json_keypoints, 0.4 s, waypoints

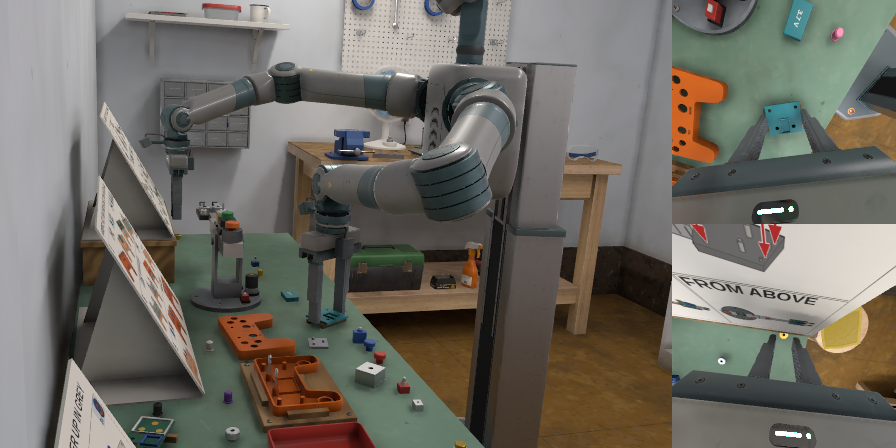R 756 -265 73, 0 0 -100, 21 -98 0, 30. L 379 334 20, 0 0 -100, -72 -69 0, 61. Base. Camera 491 1651 503, -9 -97 -22, -100 8 6
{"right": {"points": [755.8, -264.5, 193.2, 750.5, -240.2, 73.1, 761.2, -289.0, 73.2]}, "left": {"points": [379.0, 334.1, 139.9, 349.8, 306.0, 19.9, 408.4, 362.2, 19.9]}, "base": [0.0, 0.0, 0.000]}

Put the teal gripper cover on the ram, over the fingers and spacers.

{"right": {"points": [755.9, -264.5, 193.1, 750.6, -240.0, 73.1, 761.3, -288.8, 73.0]}, "left": {"points": [379.3, 334.3, 155.9, 354.6, 308.5, 36.0, 403.6, 359.8, 35.8]}, "base": [0.0, 0.1, 0.000]}
